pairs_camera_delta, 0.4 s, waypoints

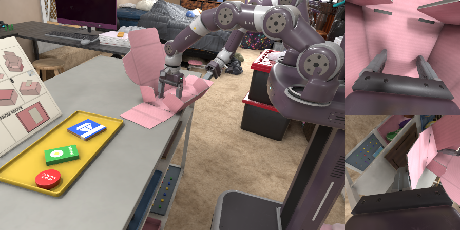R 160 -167 1340, -63 77 -10, -31 -37 -88, 0. L -14 -75 1125, -10 88 47, -83 -33 45, 80. Base. Camera 1283, 10 -88 -47

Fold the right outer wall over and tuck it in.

R: position x=-21 y=-46 z=-50 rotation rx=-0.3 ry=-0.3 rz=-0.5 | L: position x=+0 y=+4 z=+1 rotation rx=+0.1 ry=-0.1 rz=+0.1 | base forward=+0 left=+0 turn_left=+0.0
